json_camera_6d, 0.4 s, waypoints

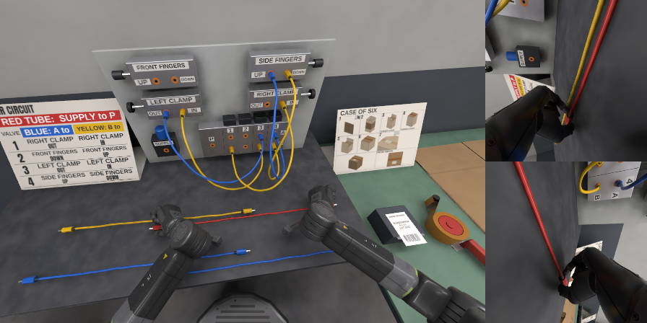R 292 148 684, 69 37 62, -15 -77 62, 10, tips 13 29 124, 15 65 125, 6 43 74, -10 40 66, -21 39 60. L -262 207 632, -71 52 48, 14 77 -62, 10, tips 13 -29 124, 15 -64 126, 6 -44 74, -10 -40 66, -21 -39 60. Base. Head 0 48. Camera 620, 0 -67 -74
{"right": {"position": [0.292, 0.148, 0.684], "rotation": [-0.706, 0.522, 0.479, -0.148, -0.770, 0.621], "gripper": 0.010, "thumb": [0.013, 0.029, 0.124], "index": [0.015, 0.065, 0.125], "middle": [0.006, 0.043, 0.074], "ring": [-0.010, 0.040, 0.066], "little": [-0.021, 0.039, 0.060]}, "left": {"position": [-0.262, 0.207, 0.632], "rotation": [0.692, 0.372, 0.619, 0.140, 0.772, -0.620], "gripper": 0.010, "thumb": [0.013, -0.029, 0.124], "index": [0.015, -0.064, 0.126], "middle": [0.006, -0.044, 0.074], "ring": [-0.010, -0.040, 0.066], "little": [-0.021, -0.039, 0.060]}, "base": [0.000, 0.000, 0.000], "head": [0.000, 0.838]}

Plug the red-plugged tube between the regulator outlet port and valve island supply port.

{"right": {"position": [0.292, 0.149, 0.685], "rotation": [-0.707, 0.522, 0.478, -0.148, -0.770, 0.621], "gripper": 0.000, "thumb": [0.015, 0.036, 0.124], "index": [0.015, 0.058, 0.125], "middle": [0.006, 0.044, 0.074], "ring": [-0.010, 0.040, 0.066], "little": [-0.021, 0.039, 0.060]}, "left": {"position": [-0.262, 0.208, 0.632], "rotation": [0.693, 0.371, 0.618, 0.140, 0.772, -0.620], "gripper": 0.000, "thumb": [0.015, -0.036, 0.124], "index": [0.017, -0.055, 0.126], "middle": [0.006, -0.043, 0.073], "ring": [-0.010, -0.040, 0.066], "little": [-0.021, -0.039, 0.059]}, "base": [0.000, 0.000, 0.000], "head": [-0.001, 0.837]}
